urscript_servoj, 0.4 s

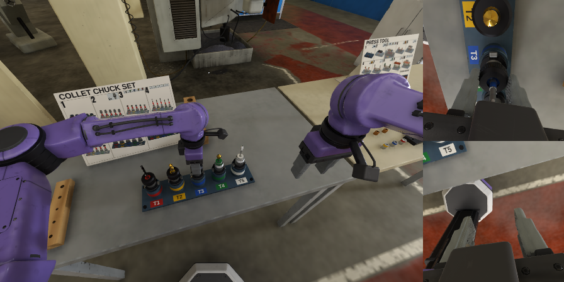R joints 154 68 50 131 -24 -114 82, 356 -248 1104, 1 0 -100, 19 -98 0, 59. L joints 98 30 85 105 -50 -105 -158, 449 52 982, -1 0 -100, 100 7 -1, 41. Torso joints 757. Base. Head 0 49. Camera 129 0 1471, 66 0 -75, 0 -100 0
servoj([2.6886, 1.1909, 0.8714, 2.2817, -0.4159, -1.9822, 1.4244]) # right
rq_move(94) # right
servoj([1.7054, 0.5253, 1.4781, 1.8374, -0.8772, -1.8411, -2.7567]) # left
rq_move(145) # left
set_torso([0.757])
set_base([0.000, 0.000, 0.0000])
set_head([-0.0012, 0.8493])

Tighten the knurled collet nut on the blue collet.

servoj([2.6901, 1.1918, 0.8713, 2.2835, -0.4152, -1.9830, 1.4260]) # right
servoj([1.6364, 0.5326, 1.5511, 1.8446, -0.8919, -1.9104, -3.0500]) # left
rq_move(156) # left
set_base([0.000, 0.000, -0.0004])
